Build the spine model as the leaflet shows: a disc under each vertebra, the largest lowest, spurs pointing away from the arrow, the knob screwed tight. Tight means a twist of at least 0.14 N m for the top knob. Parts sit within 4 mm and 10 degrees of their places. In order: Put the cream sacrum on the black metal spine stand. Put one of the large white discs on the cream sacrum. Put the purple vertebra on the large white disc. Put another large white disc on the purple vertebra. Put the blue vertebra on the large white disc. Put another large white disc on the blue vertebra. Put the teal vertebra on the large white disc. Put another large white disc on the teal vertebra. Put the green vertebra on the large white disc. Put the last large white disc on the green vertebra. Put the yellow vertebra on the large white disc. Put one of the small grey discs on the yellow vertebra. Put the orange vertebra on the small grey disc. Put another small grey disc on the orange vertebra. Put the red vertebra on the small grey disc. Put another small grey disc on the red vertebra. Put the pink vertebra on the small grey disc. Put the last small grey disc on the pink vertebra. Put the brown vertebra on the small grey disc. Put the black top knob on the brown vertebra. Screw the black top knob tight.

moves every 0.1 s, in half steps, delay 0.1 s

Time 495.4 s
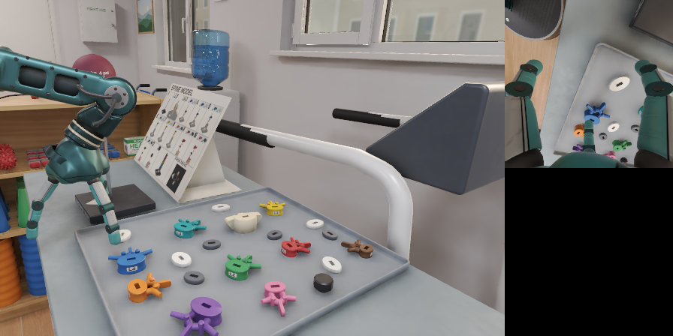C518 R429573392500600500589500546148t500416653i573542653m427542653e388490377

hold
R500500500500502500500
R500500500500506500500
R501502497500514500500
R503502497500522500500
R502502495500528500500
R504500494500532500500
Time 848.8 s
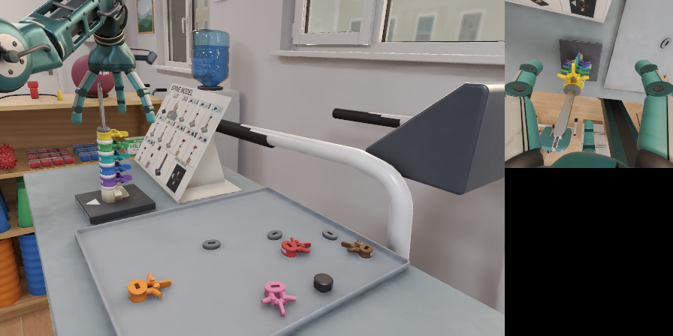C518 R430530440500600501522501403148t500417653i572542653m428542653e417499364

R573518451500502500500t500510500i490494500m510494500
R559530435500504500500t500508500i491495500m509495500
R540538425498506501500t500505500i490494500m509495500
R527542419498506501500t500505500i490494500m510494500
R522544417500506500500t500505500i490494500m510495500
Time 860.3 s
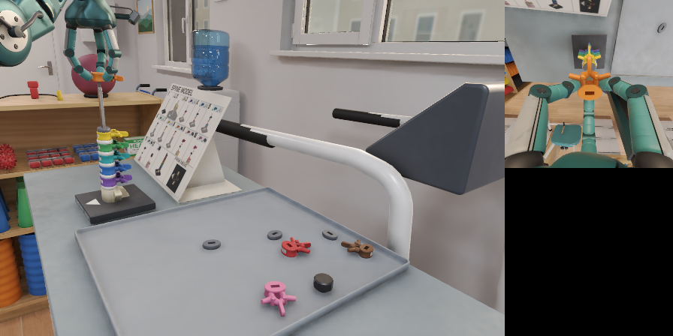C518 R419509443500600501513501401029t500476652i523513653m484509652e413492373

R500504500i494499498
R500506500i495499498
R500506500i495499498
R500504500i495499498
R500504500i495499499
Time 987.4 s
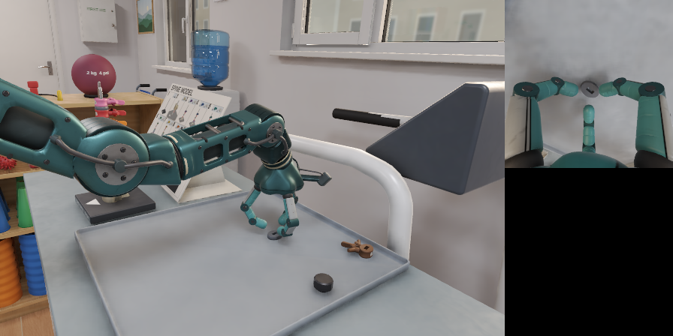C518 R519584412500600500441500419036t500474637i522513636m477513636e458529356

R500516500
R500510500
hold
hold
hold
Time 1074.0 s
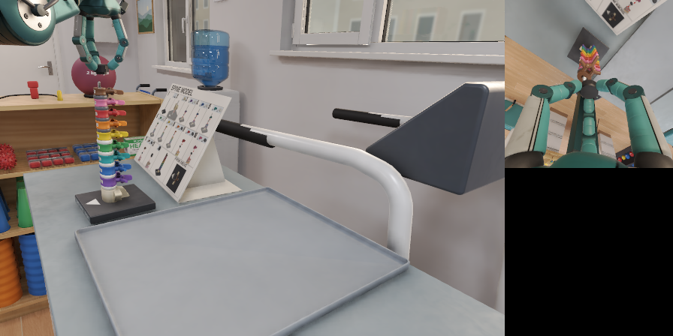C518 R421503442501600500568500426027t500478652i519511652m481511653e419485377

R498500501
hold
hold
Rt500503499i496498498m505496497
hold
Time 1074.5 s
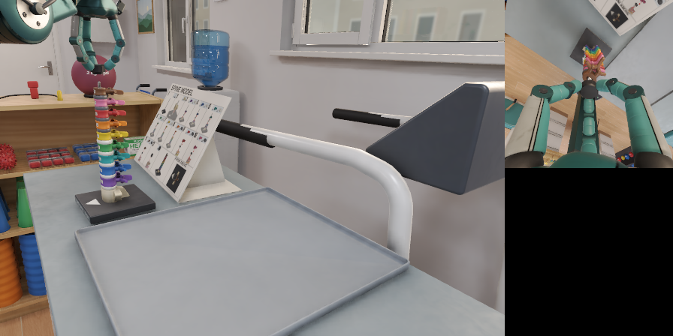C518 R420503443500600500568500427027t500478652i519511652m481511653e419484378

hold
R501508497m504497498
R503516497
R503518497
R500516500
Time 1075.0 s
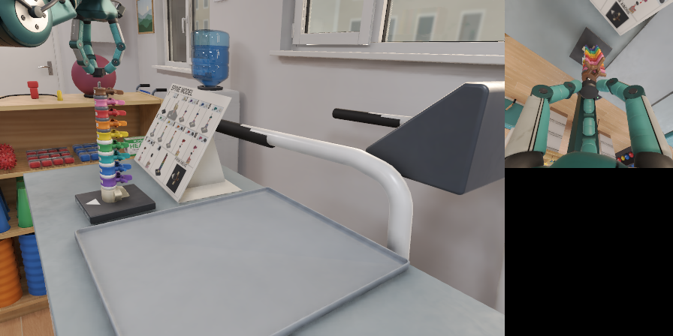C518 R420505442500600500568500427027t500478652i519511652m481511652e419485377

R500512500
R500508500
R500506500
R500506500
hold
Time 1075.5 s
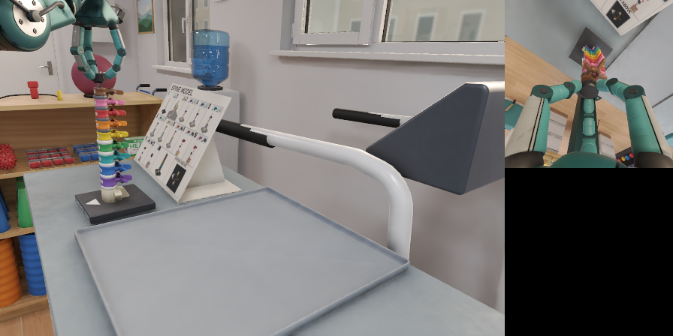C518 R420508442500600500568500427027t500478652i519511652m481511652e419487376

hold
hold
hold
hold
R500500500
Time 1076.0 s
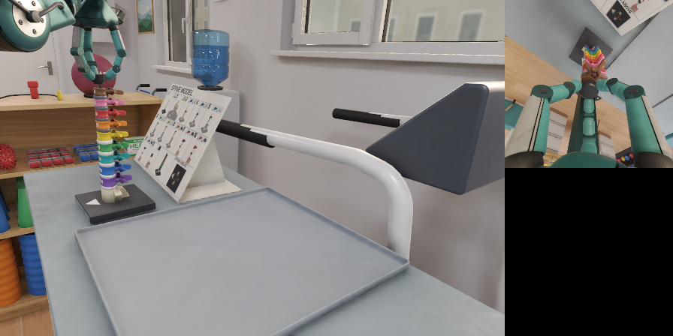C518 R420508443500600500568500427027t500478652i519511652m481511652e419487376

R500502500
R500504500
hold
R500504500
hold
R499504498
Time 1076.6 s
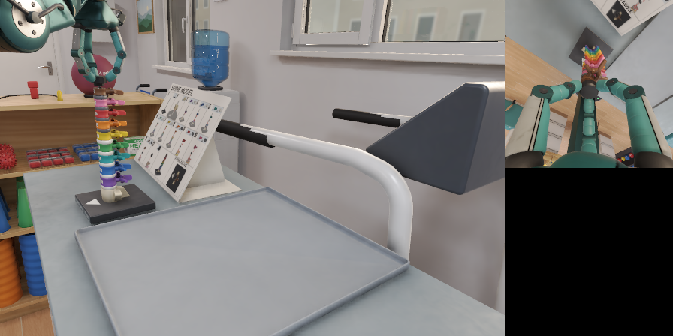C518 R420509443500600500568500427027t500478652i519511652m481511652e418487376

R499504498
hold
R500500500
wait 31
R500500500t500502499i498499499m502499499
Rt500501500i499500500m501500500
Rt500499500i501500500m499500500
Rt500498500i501501500m499501500
Rt500497500i502501500m498501500
Rt500497500i503502500m497502500
Rt500496500
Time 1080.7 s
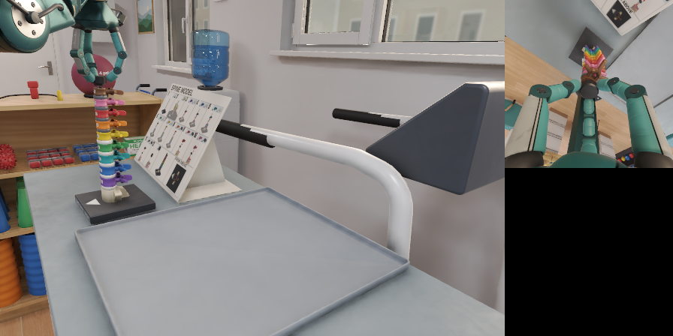C518 R420509443500600500568500427032t500476652i521512652m479512652e418487375

Rm497502500
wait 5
Ri501500500
hold
hold
hold
R500500500500494500500
R500500500500480500500
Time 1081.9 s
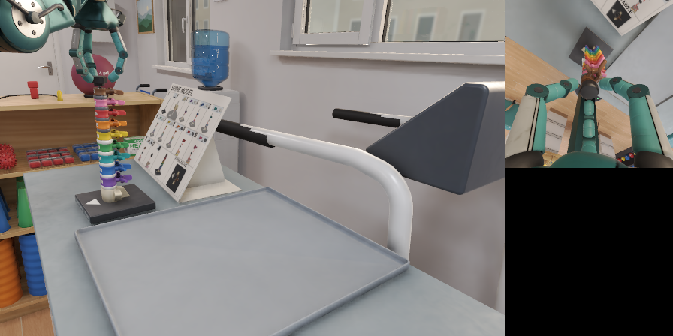C518 R420509443500600500568500427039t500472652i524514652m476514652e418487375

R500500500500472500500
R502500499500476500500
R502500499500488500500
hold
hold
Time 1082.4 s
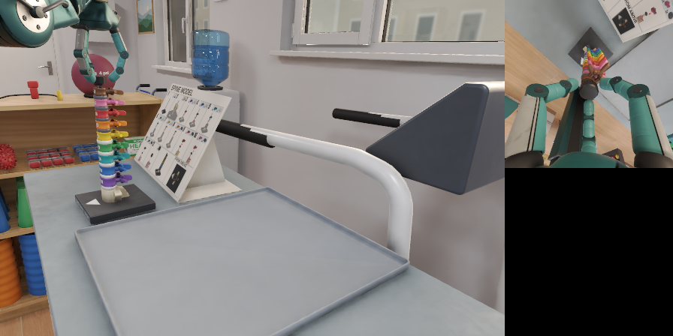C518 R420510443500600500580500440039t500472652i524514652m476514652e420485377

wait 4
Rt500505500i496498500m504498500
hold
Rt500505500i496498500
Rt500505500i496497500m504498500
Rt500501500i496498500m504498500
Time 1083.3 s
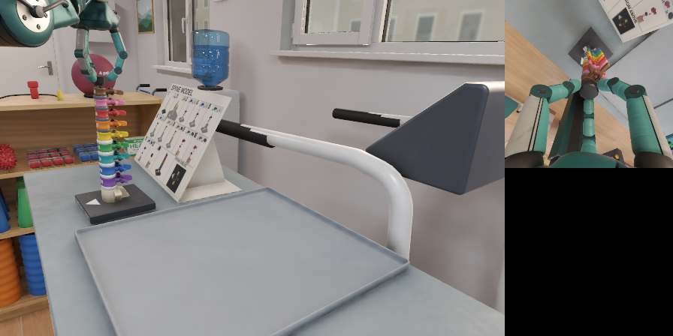C518 R420509443500600500580500440030t500477653i521512653m480512652e420485377

Rt500499500i499500500m504498500
Rt500503498i496498498m503498498
Rt500505498i495497497m504498497
Rm503498498
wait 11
Rm504498498
hold
hold
R499500498500506500500i495497498m504497498
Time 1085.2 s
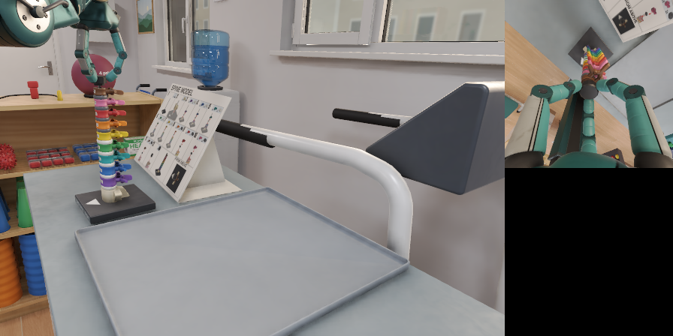C518 R420510443500600500580500440028t500478652i519511652m481511652e420485377

R499500498500518500500
R499498498500528500500t500505499
R499500498500532500500
R499500498500532500500
R499500498500532500500
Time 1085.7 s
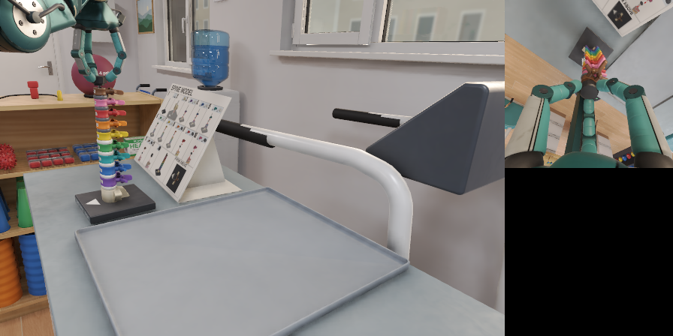C518 R420510443500600500568500427028t500478653i519511652m481511652e418487375

R499500498500532500500
R499500498500532500500
R501500497500532500500
R502500499500524500500
hold
